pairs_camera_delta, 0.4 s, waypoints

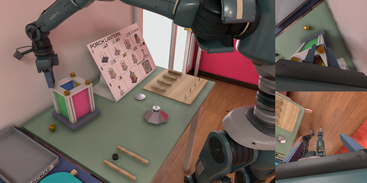R 580 -341 866, 0 83 55, 99 -8 12, 110. L -345 -38 849, 0 83 55, -21 -54 81, 32. Base. Camera 614, 0 -83 -55

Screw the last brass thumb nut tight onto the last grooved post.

L: position x=+0 y=-1 z=+1 rotation rx=+0.0 ry=-4.7 rz=-3.1 grip=-1 | base forward=+0 left=+0 turn_left=+0.0
